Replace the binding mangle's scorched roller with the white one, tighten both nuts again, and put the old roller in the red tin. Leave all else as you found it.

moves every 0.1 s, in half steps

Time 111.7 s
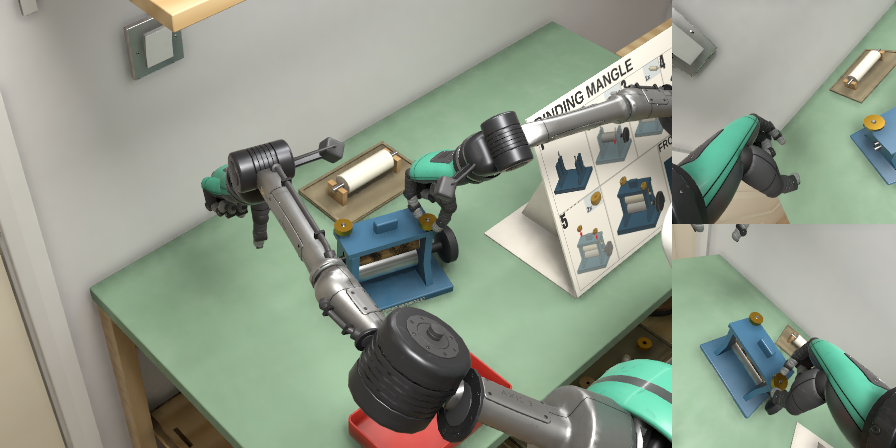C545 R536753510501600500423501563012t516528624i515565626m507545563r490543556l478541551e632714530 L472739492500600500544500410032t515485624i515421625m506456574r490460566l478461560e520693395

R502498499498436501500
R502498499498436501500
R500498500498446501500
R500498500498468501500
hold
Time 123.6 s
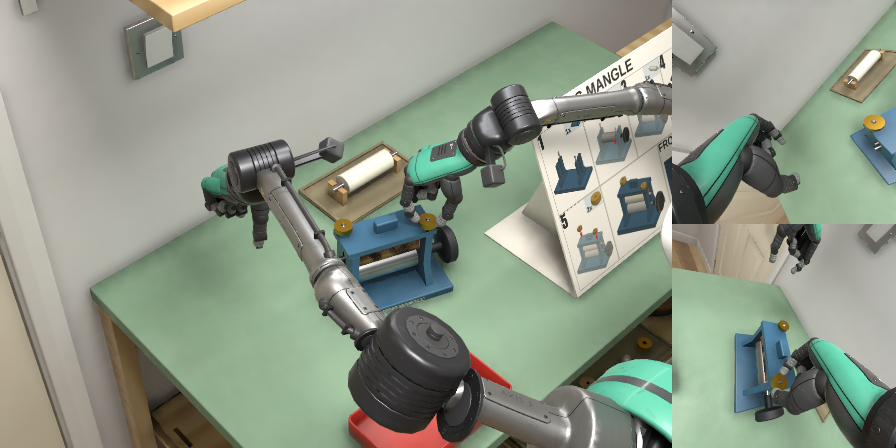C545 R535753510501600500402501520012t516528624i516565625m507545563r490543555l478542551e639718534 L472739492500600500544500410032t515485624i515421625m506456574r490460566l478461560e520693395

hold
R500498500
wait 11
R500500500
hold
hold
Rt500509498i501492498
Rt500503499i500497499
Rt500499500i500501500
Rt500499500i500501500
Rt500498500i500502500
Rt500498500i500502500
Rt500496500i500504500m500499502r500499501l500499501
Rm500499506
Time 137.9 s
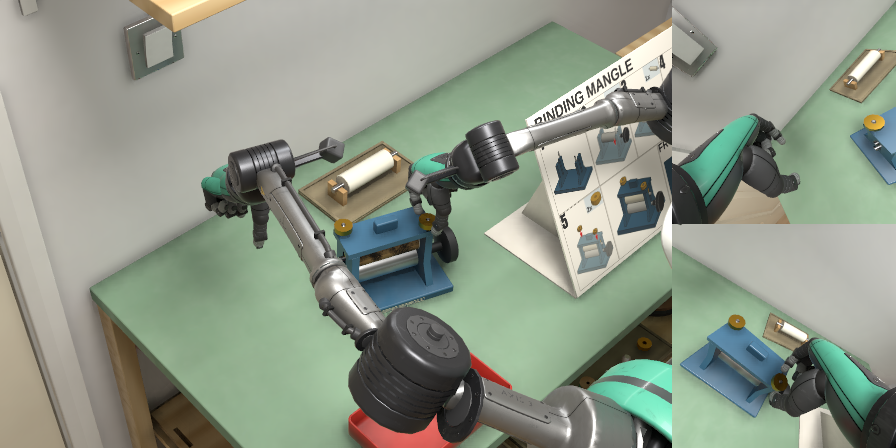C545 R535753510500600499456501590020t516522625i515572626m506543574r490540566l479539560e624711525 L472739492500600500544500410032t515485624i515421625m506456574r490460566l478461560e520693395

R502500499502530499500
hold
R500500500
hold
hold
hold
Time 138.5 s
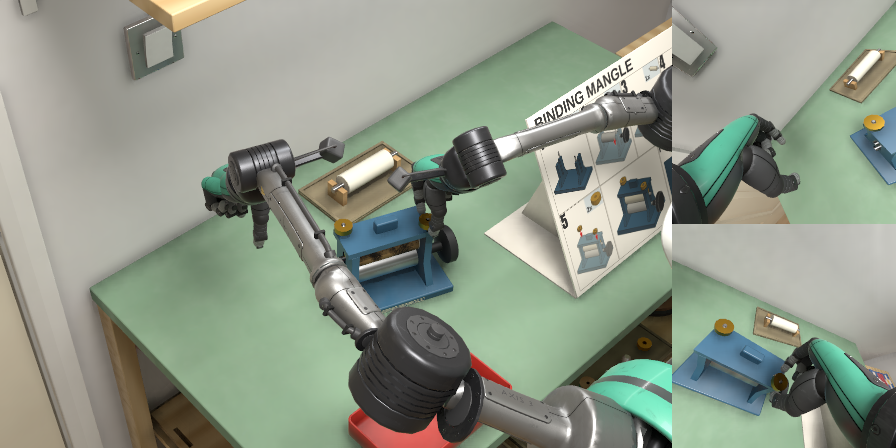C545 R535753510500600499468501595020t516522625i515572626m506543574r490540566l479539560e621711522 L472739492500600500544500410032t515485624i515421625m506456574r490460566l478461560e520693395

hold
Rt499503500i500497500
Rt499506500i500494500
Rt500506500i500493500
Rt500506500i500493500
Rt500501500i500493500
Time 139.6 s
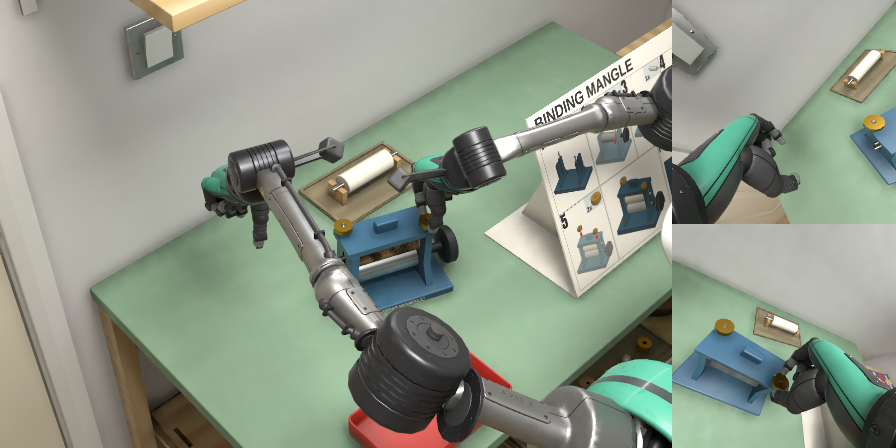C545 R535753510500600499468501595011t515528624i515565626m506544571r490540563l479539557e621711522 L472739492500600500544500410032t515485624i515421625m506456574r490460566l478461560e520693395

R502498499m500500497r500500497
Rm500500497r500500497l500500498
Rm500500497r500500497l500500498
hold
Rm500500497r500501497l500501498
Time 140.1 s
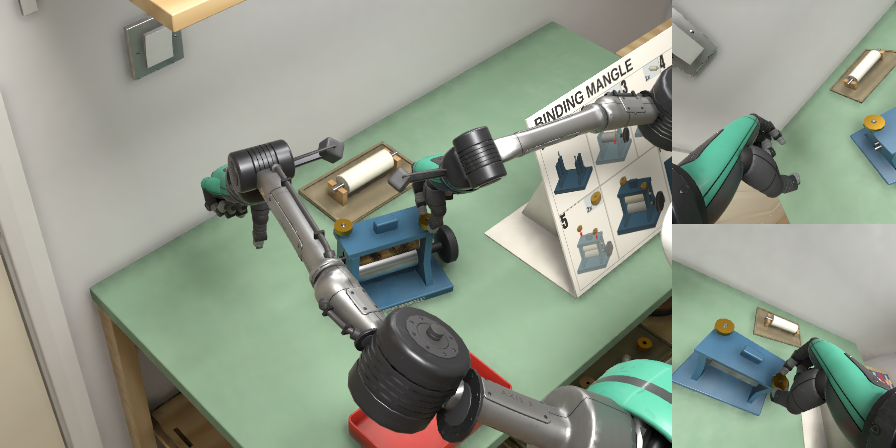C545 R535753510500600499468501595011t515528624i515565626m506544567r490540559l479540553e621711522 L472739492500600500544500410032t515485624i515421625m506456574r490460566l478461560e520693395

hold
Rm500500497l500501498
hold
Rm500501498r499501499l500501499
hold
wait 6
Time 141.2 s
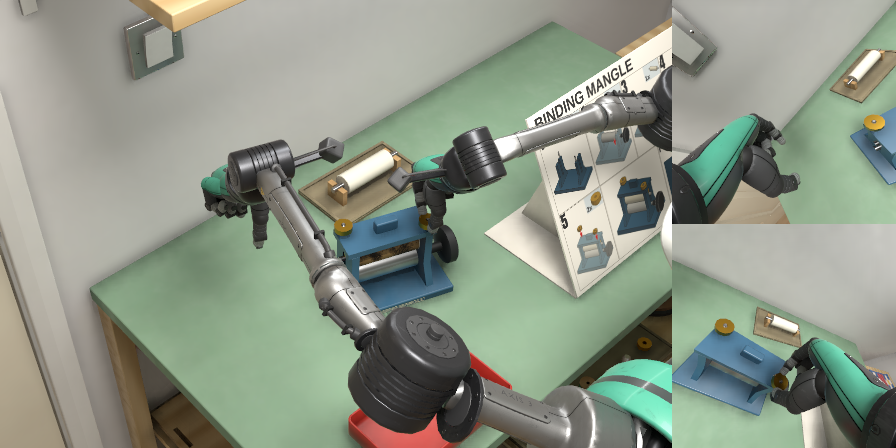C545 R535753510500600499468501595011t515528624i515565626m507545563r490542556l478542551e621711522 L472739492500600500544500410032t515485624i515421625m506456574r490460566l478461560e520693395

R502498499500490500500
R502498499500466500500
R502498499500446500500
R500498500500438500500
R500498500498436501500
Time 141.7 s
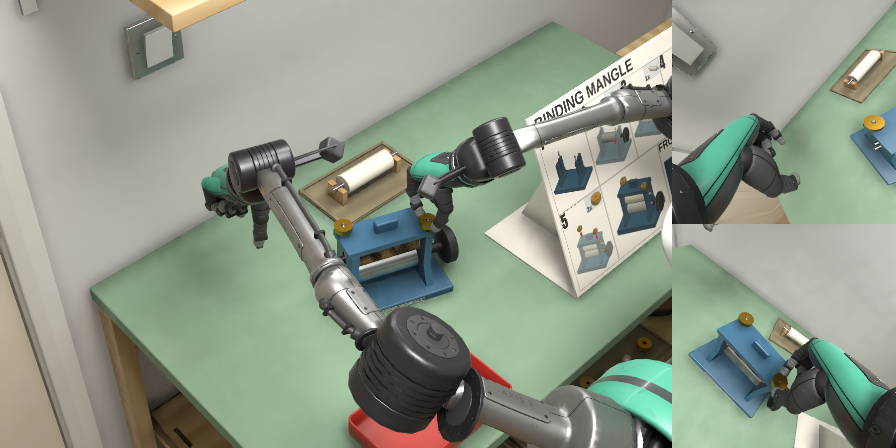C545 R535753510501600500434501575011t516529624i515565626m507545563r490542556l478542551e628712527 L472739492500600500544500410032t515485624i515421625m506456574r490460566l478461560e520693395

R502498499498436501500
R502498499498436501500
R500498500500436500500
R502498499500436500500
R502498499498446501500
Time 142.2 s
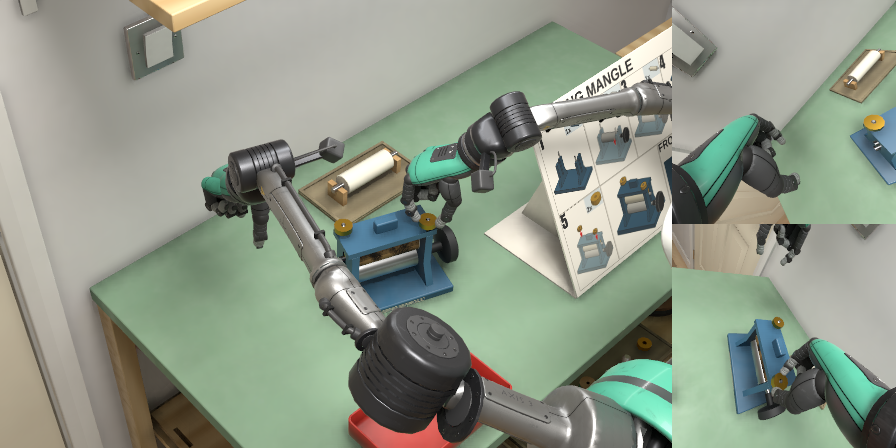C545 R536753510501600500404501527011t516529624i515565626m507545563r490542556l478542551e637716533 L472739492500600500544500410032t515485624i515421625m506456574r490460566l478461560e520693395

R500498500498470501500
hold
hold
hold
Rt498511497i502488496r500501499
hold
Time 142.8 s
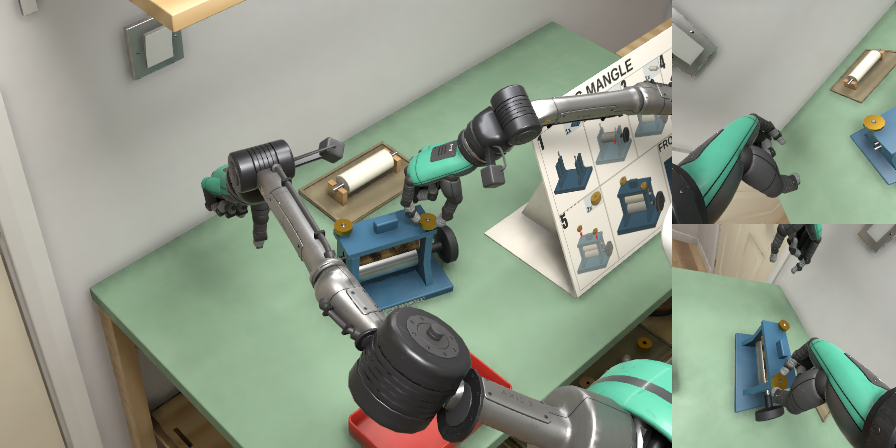C545 R536753510501600500402501519011t515529624i515565625m507545563r490542556l478542551e639718534 L472739492500600500544500410032t515485624i515421625m506456574r490460566l478461560e520693395

R499496498
hold
R500494500
hold
R502498499
hold
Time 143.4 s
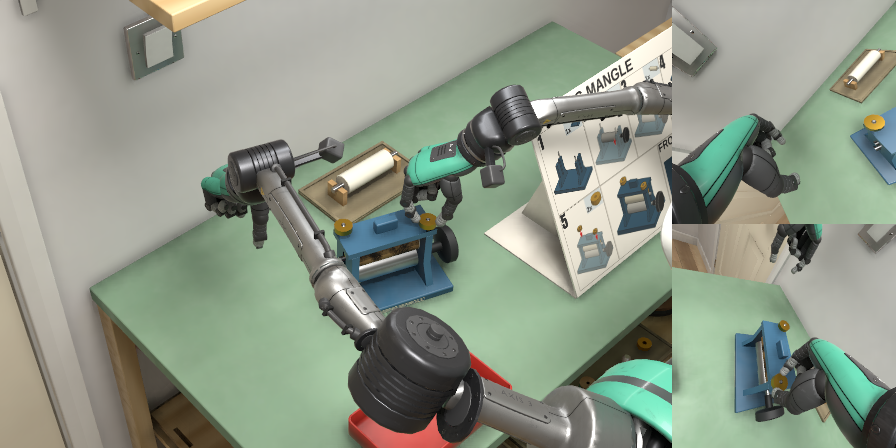C545 R535753510501600500402501520011t514528624i515564625m507545563r490543556l478542551e638718534 L472739492500600500544500410032t515485624i515421625m506456574r490460566l478461560e520693395

hold
R500498500
hold
hold
hold
hold
hold
Rt502512497
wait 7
Rt500508498i501493498
Rt500502500i500498500
Rt500499500i500501500
Rt500499500i500501500
Rt500498500i500502500
Rt500498500i500502500
Rt500496500i500504500m500499503r500499502l500499501
Rm500499506r500498506l501497503
Ri500503500m500500506r500499505l501498505
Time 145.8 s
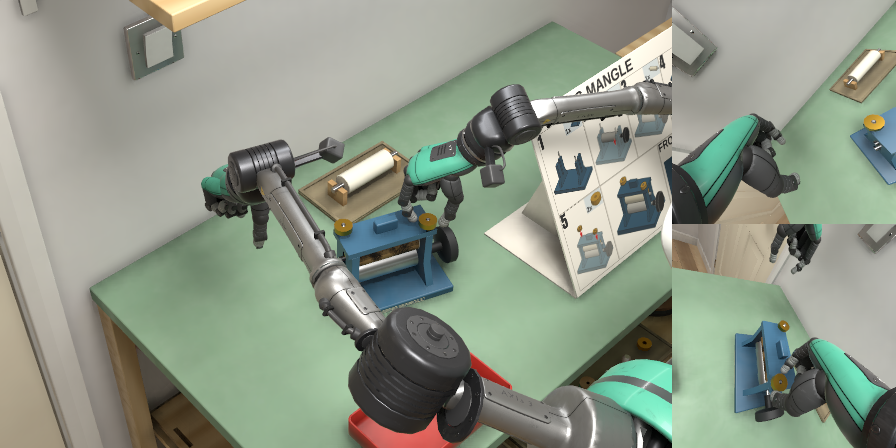C545 R535752510501600500402501520019t515523625i515570625m507544566r490541558l478540552e638718534 L472739492500600500544500410032t515485624i515421625m506456574r490460566l478461560e520693395

Rm500500506r500499503l500499503
Rm500500502r500500502l500500502
Rm500500502r500500502l500500502
Rm500500502r500500502
Rm500499503r500500502l500500502
Rm500500502r500500502
Rm500500502r500500502l500500502
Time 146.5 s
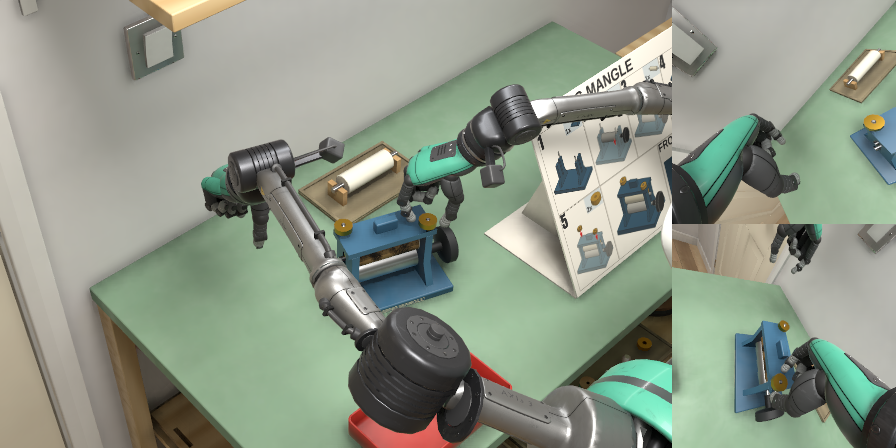C545 R535752510501600500402501520020t515522625i515571625m507543573r490541564l478539558e638718534 L472739492500600500544500410032t515485624i515421625m506456574r490460566l478461560e520693395

Rr500500502
hold
Rl501500501
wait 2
R501504502
R501508502
hold
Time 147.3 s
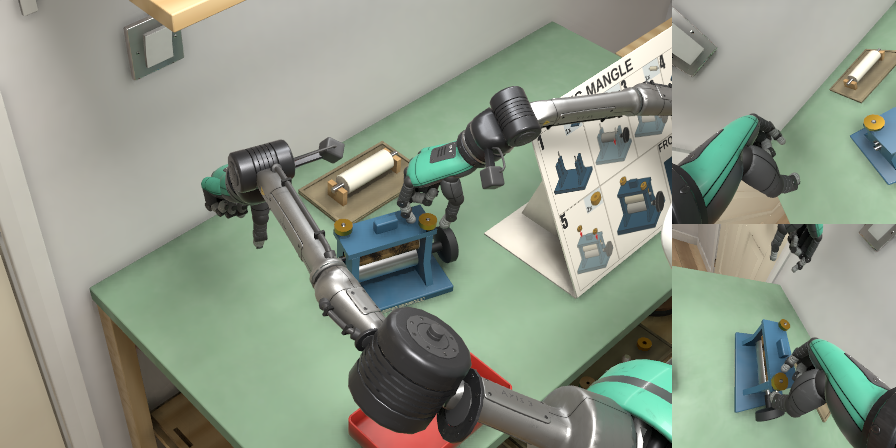C545 R536754510501600500402501520020t515522625i515571625m507543574r490541566l479539560e639718534 L472739492500600500544500410032t515485624i515421625m506456574r490460566l478461560e520693395

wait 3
Rt500504500i500497500
Rt500506500i500495500
Rt500506500i500495500
Rt500505500i500495500
Rt500500499i500495500
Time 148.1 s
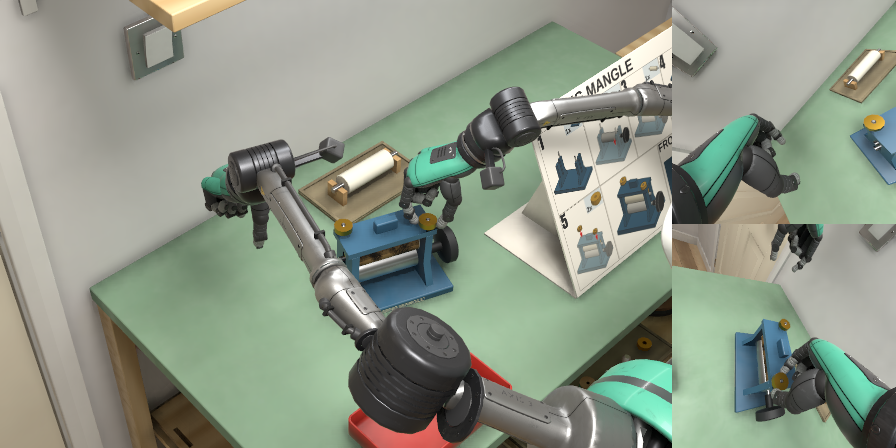C545 R536754510501600500402501520013t515527625i515566626m507543574r490541566l479539560e639718534 L472739492500600500544500410032t515485624i515421625m506456574r490460566l478461560e520693395

Ri500497500
Rt501505499i501496499l500500499
R500500500t501510498i501492497m500500497r500500497l500500498
Rt501514497i502489496l500500497
Rm500500497r500500497
Rm500500497r500500497l501501497
Rm500500497r500500497
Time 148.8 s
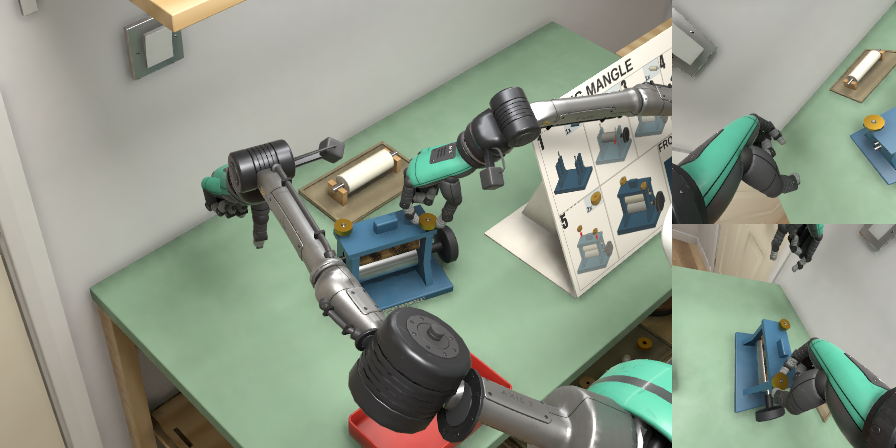C545 R535754510501600500402501520011t515528624i516564625m507543570r490541562l479539556e639718534 L472739492500600500544500410032t515485624i515421625m506456574r490460566l478461560e520693395

Rm500500497r500500497l501501498
Rm500500497r500500497l500500498
hold
Rm500500497r500501497l500500498
hold
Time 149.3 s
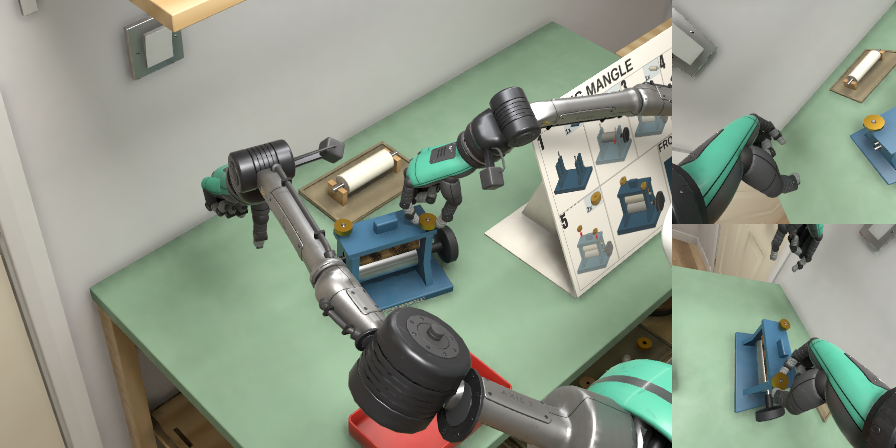C545 R535754510501600500402501520011t515528624i516564625m507543565r490541558l479540552e638718534 L472739492500600500544500410032t515485624i515421625m506456574r490460566l478461560e520693395

hold
Rm500501498r500501499l500501499
hold
hold
Rm500501499r499501499l500501499
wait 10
Rt500506499i500495499
Rt500501500i500499500
Rt500499500i500501500
Rt500499500i500502500
Rt500498500i500502500
Rt500497500i500503500
hold
Rt500498500m500499503r500499502l500499502
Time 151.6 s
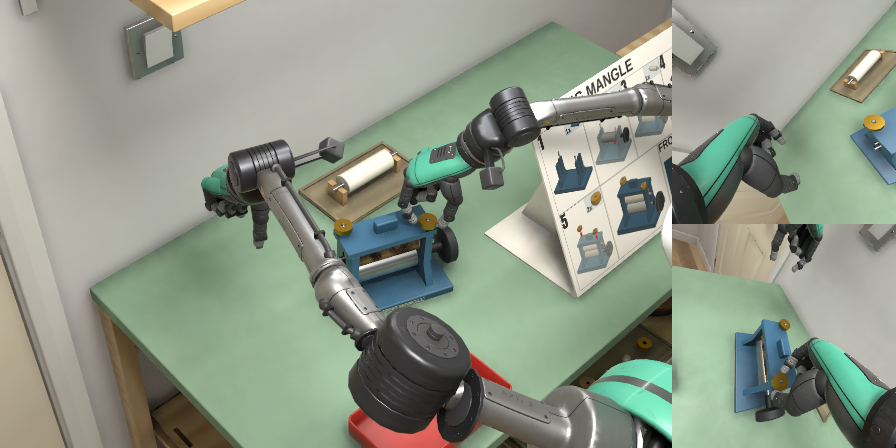C545 R535754510501600500402501520018t515524624i515569625m507545562r490543556l478542551e638718534 L472739492500600500544500410032t515485624i515421625m506456574r490460566l478461560e520693395

Ri500501500m500498507r500499504l500499503
Ri500502500m499499508r501497505l501498506
Rm499499507r500499506l500499504
Rm500500505r500500504
Rm500500502r500501503l500500502
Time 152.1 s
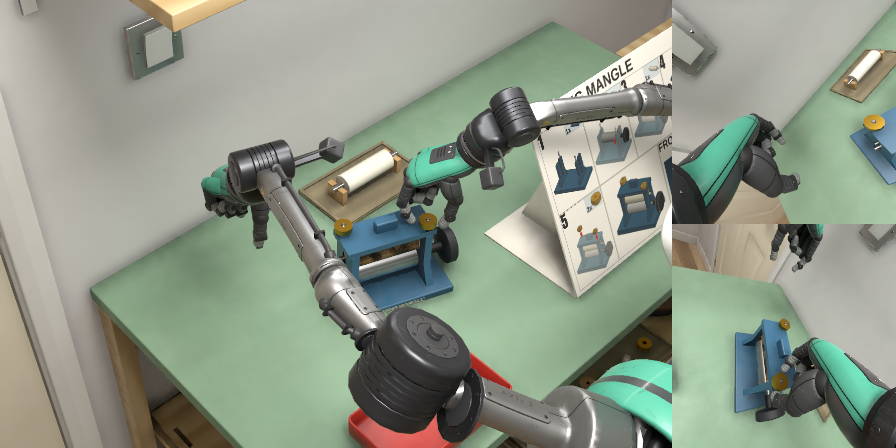C545 R535754510501600500402501520019t515523624i515571625m506543572r490540563l478540556e638718534 L472739492500600500544500410032t515485624i515421625m506456574r490460566l478461560e520693395

Rm500501502r500500502
Rr500500502
Rl501500501
Rr500500501
Rl500500501
Rl500499501
hold
R502500499500514500500
R502500499500538500500
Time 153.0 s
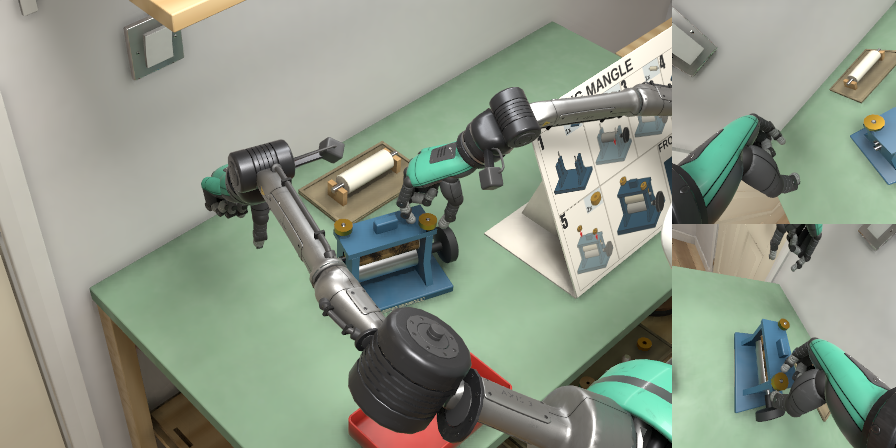C545 R535754510501600499403501523019t515523624i515571625m506544574r490541566l479539559e638718534 L472739492500600500544500410032t515485624i515421625m506456574r490460566l478461560e520693395

R500498500502556499500
R500498500502564499500
R499500498502564499500
R499500498502564499500
R500498500502564499500
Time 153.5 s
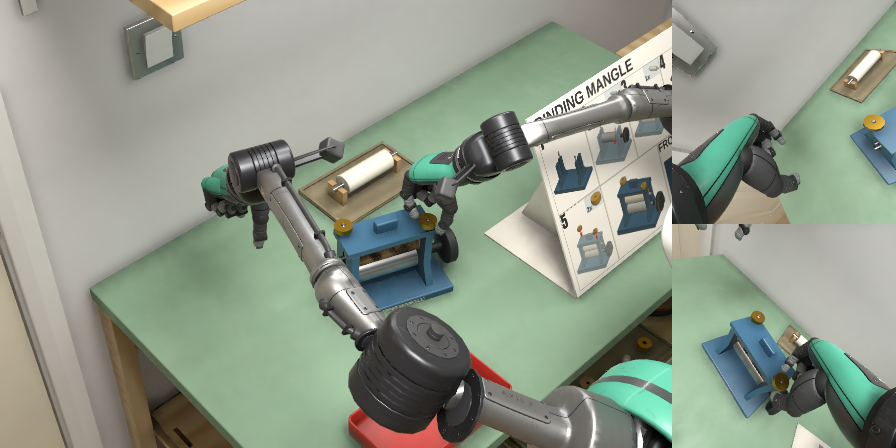C545 R535754510501600499429502571019t515523624i516571625m506544574r490541566l479539559e630713529 L472739492500600500544500410032t515485624i515421625m506456574r490460566l478461560e520693395

R502498499502564499500
R502500499502564499500
R500500500502550499500
hold
R500498500500506500500
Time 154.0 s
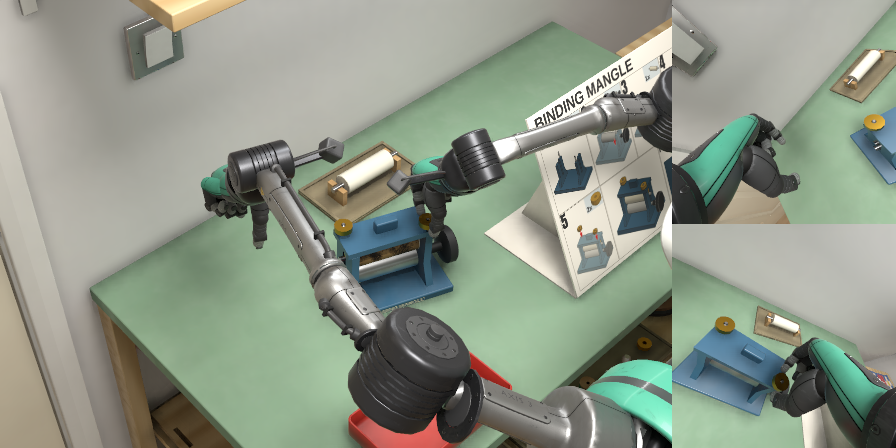C545 R535754510501600499468501595019t515523624i516571625m506544574r490541566l479539559e621711522 L471739492500600500544500410032t515485624i515421625m506456574r490460566l478461560e520693395

hold
hold
hold
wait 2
Rt500503500i499498500
Rt500505500i499496500
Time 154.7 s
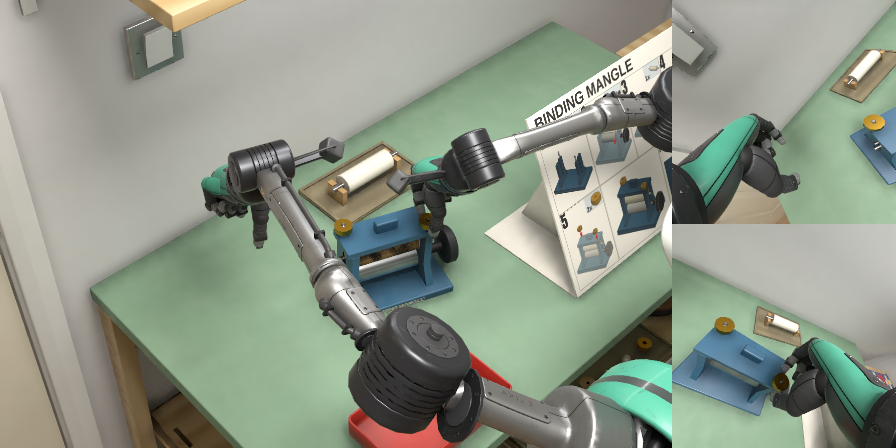C545 R535754510501600499468501595018t515525624i515570625m506544574r490541566l479539559e621711522 L472739492500600500544500410032t515485624i515421625m506456574r490460566l478461560e520693395

Rt501505500i500496500
Rt500501500i500495500
Ri500495500
Ri500498500
Rt501506499i501497499
Rt501511498i501493498m500500497r500500498l500501498
Rt501514497i501490497r500500497l501500497
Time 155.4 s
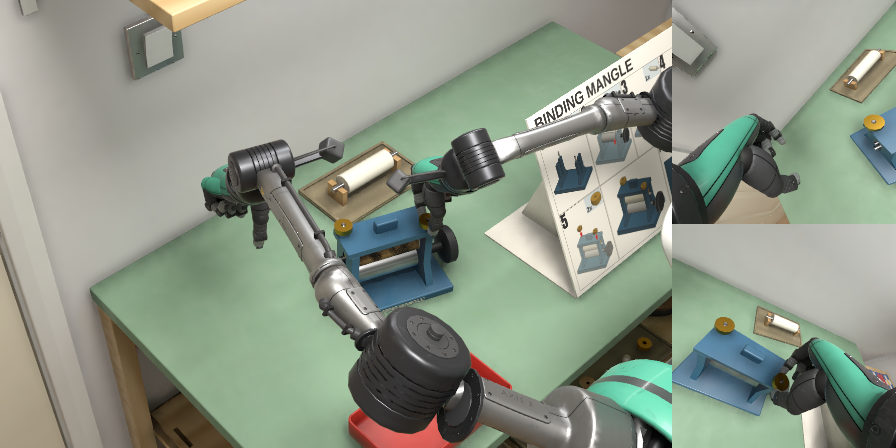C545 R535754510501600499468501595014t515526625i515566625m506544574r490541566l479539559e621711522 L472739492500600500544500410032t515485624i515421625m506456574r490460566l478461560e520693395

Rm500500497l501501497
Rt501511497i501491498m500500497r500500497l501501498
Rt501507498i501495499m500500497r500500497l500500498
Rt501506498i501496499m500500497l500500498
Rt501506499m500500497r500501497l500500498
